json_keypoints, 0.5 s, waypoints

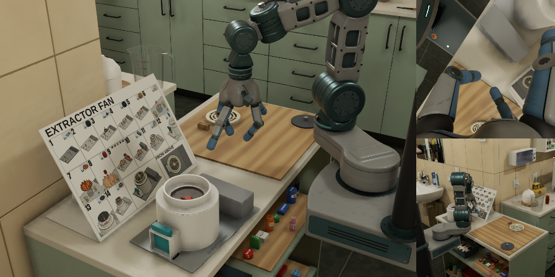R 393 70 166, 1 0 -100, 99 -10 1, 32, tips 0 -25 157, 124 0 138, 0 26 158, -124 0 138. Base. Camera -161 1140 797, 46 -75 -47, -86 -51 -1
{"arm": {"points": [392.0, 69.4, 286.0, 366.7, 72.7, 165.8, 418.6, 67.2, 166.1], "thumb": [0.0, -25.5, 157.1], "index": [123.8, 0.0, 138.2], "middle": [0.0, 25.7, 157.6], "ring": [-123.7, 0.0, 138.0]}, "base": [0.0, 0.0, 0.000]}

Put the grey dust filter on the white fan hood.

{"arm": {"points": [379.7, -133.8, 263.2, 354.4, -131.3, 143.1, 406.1, -136.8, 143.3], "thumb": [0.0, -25.2, 156.9], "index": [123.9, 0.0, 138.1], "middle": [0.0, 25.6, 157.1], "ring": [-123.9, 0.0, 137.9]}, "base": [0.2, 0.0, 0.000]}
